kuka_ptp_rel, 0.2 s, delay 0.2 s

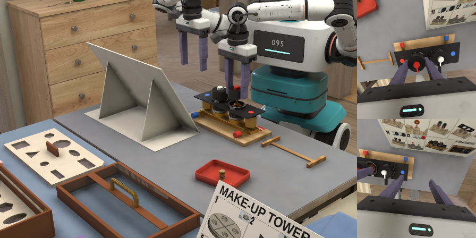R joints 127 43 -95 100 121 -105 74, 398 -194 182, 0 1 -100, -23 -97 -1, 90. L joints 130 9 -112 80 131 -86 48, 450 15 138, 1 0 -100, -23 -97 0, 55. Torso joints 206. Base. Camera 1863 887 791, -72 -57 -41, -61 79 -3

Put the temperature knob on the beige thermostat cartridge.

R: PTP_REL {A1 -0.01, A2 0.10, A3 0.00, A4 0.07, A5 0.00, A6 -0.01, A7 -0.02}
L: PTP_REL {A1 -0.07, A2 -0.03, A3 -0.03, A4 -0.06, A5 -0.04, A6 0.01, A7 -0.03}
L: GRIP(48.7)
